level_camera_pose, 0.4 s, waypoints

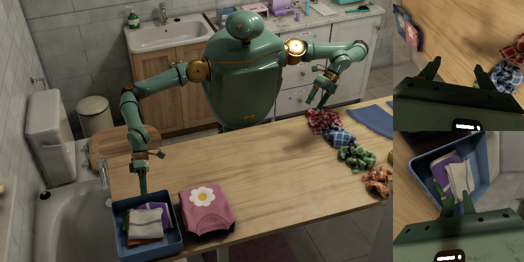R -284 1131 1087, 5 74 -67, 6 -67 -74, 20. L 443 1034 1467, -51 79 -34, 69 61 38, 80. Base. Camera 1243, -4 62 79, 100 7 0
R429783522505574433506433426020 L611759617449579466569561538080 B500500500

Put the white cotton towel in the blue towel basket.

R429781522506574433506433426020
